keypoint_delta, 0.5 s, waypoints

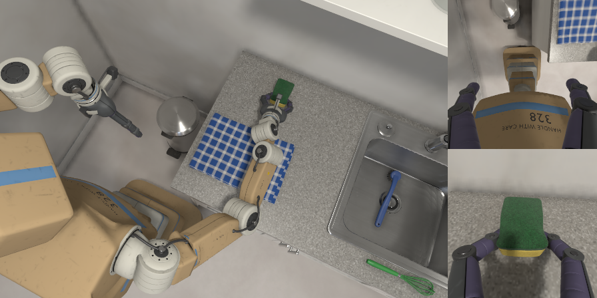R 218 998 500, 34 53 77, 91 0 -40, 41, tips 0 -31 146, 0 26 147. L -276 712 290, 0 100 0, 90 0 -43, 126, tips 0 75 146, 0 -74 147. Camera 1956, 1 96 29, 100 -1 0

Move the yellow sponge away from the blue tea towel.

R484521568523498493490497505t500509498i500486496 L500500500500500500500500500
